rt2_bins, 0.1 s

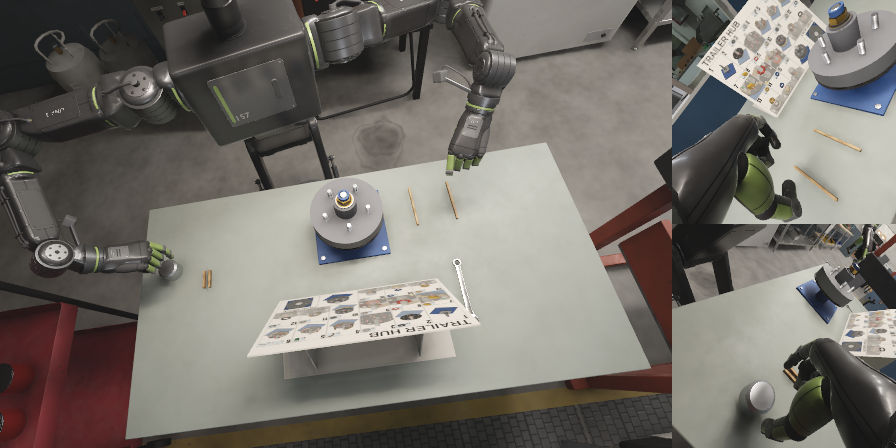R 287 -404 947, 2 -1 -100, -9 100 -1, 48, tips 15 3 124, 15 90 125, 6 43 74, -10 40 66, -21 39 60. L 320 406 1016, 0 1 -100, -76 65 0, 27, tips 16 -18 107, 16 -76 108, 7 -43 74, -10 -40 66, -21 -39 60. Base. Camera 714 67 1761, -41 2 -91, 29 95 -11

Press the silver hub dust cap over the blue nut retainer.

0 128 128 128 128 128 128 127 128 128 128 128 128 128 128 128 128 128 128 128 128 128 128 128 128 128 128 128 128 181 128 128 128 128 128 128 128 128 128 128 128 128 128 128 128 128 128 128
